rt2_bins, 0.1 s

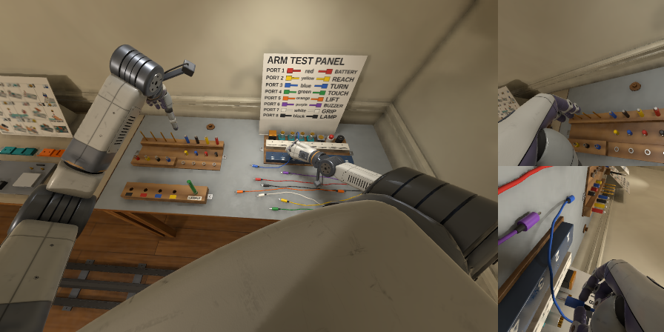R 475 -476 90, 73 -50 -47, 58 82 3, 1, tips 18 36 106, 19 58 108, 7 45 62, -10 42 56, -22 41 51. L 625 -13 356, 0 0 -100, -100 0 0, 96, tips 15 12 123, 21 -106 124, 4 -106 125, -13 -107 122, -28 -104 102. Base. Camera 112 -32 742, 48 -25 -84, -46 -89 0

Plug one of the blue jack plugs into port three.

0 128 128 124 128 128 128 255 128 128 128 128 128 128 128 128 128 128 128 128 128 128 128 128 128 128 128 128 128 0 128 128 128 128 128 128 128 128 128 128 128 128 128 128 128 128 128 128
